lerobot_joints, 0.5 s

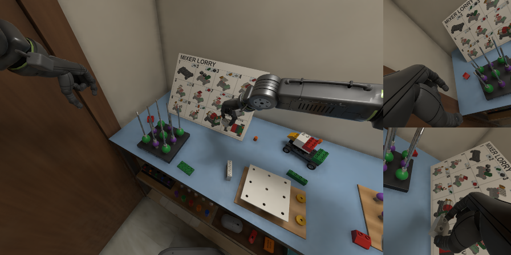R joints 106 49 -110 110 73 -49 42, 546 -137 138, 0 0 -100, 89 46 0, 16, tips 13 20 104, 14 58 105, 5 38 53, -8 35 48, -18 34 44. L joints 125 73 -94 121 90 -81 40, 451 270 306, -1 1 -100, -98 17 1, 28, tips 12 -11 104, 12 -68 105, 5 -36 62, -8 -33 55, -18 -32 50. Torso joints 632. Base. Head 0 46. Camera 134 1 524, 70 0 -72, 0 -100 0
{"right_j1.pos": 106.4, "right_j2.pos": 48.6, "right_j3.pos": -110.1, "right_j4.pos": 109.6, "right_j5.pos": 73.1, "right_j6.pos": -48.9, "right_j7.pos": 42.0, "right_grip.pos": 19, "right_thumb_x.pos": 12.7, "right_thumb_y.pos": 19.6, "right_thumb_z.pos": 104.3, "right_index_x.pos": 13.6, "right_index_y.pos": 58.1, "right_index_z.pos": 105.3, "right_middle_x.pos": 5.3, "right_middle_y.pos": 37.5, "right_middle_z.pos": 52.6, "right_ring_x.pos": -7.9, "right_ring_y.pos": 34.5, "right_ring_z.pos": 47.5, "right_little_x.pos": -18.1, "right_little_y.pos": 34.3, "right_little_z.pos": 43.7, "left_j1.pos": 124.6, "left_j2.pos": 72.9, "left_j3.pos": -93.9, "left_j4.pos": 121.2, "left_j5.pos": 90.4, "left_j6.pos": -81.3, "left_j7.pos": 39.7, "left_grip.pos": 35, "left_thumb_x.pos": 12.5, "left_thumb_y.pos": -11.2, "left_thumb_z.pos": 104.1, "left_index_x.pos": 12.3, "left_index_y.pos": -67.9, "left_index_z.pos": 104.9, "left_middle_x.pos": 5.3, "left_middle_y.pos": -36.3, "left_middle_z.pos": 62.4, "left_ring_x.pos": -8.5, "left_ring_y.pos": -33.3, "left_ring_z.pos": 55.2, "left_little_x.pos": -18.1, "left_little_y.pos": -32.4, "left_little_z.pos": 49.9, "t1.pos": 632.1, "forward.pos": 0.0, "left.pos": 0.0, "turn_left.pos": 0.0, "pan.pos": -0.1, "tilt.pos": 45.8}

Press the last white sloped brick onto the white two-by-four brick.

{"right_j1.pos": 108.7, "right_j2.pos": 67.9, "right_j3.pos": -107.6, "right_j4.pos": 106.0, "right_j5.pos": 92.1, "right_j6.pos": -50.8, "right_j7.pos": 7.0, "right_grip.pos": 0, "right_thumb_x.pos": 14.5, "right_thumb_y.pos": 36.9, "right_thumb_z.pos": 99.5, "right_index_x.pos": 15.4, "right_index_y.pos": 41.4, "right_index_z.pos": 100.4, "right_middle_x.pos": 5.3, "right_middle_y.pos": 37.6, "right_middle_z.pos": 52.5, "right_ring_x.pos": -8.9, "right_ring_y.pos": 35.5, "right_ring_z.pos": 46.6, "right_little_x.pos": -18.1, "right_little_y.pos": 35.3, "right_little_z.pos": 42.7, "left_j1.pos": 124.6, "left_j2.pos": 72.8, "left_j3.pos": -94.0, "left_j4.pos": 121.2, "left_j5.pos": 90.4, "left_j6.pos": -81.3, "left_j7.pos": 39.6, "left_grip.pos": 35, "left_thumb_x.pos": 12.4, "left_thumb_y.pos": -11.4, "left_thumb_z.pos": 104.1, "left_index_x.pos": 12.7, "left_index_y.pos": -68.1, "left_index_z.pos": 105.1, "left_middle_x.pos": 5.4, "left_middle_y.pos": -36.1, "left_middle_z.pos": 62.2, "left_ring_x.pos": -8.5, "left_ring_y.pos": -33.3, "left_ring_z.pos": 54.6, "left_little_x.pos": -17.7, "left_little_y.pos": -32.5, "left_little_z.pos": 49.3, "t1.pos": 632.1, "forward.pos": 0.0, "left.pos": 0.0, "turn_left.pos": 0.0, "pan.pos": -0.1, "tilt.pos": 45.8}
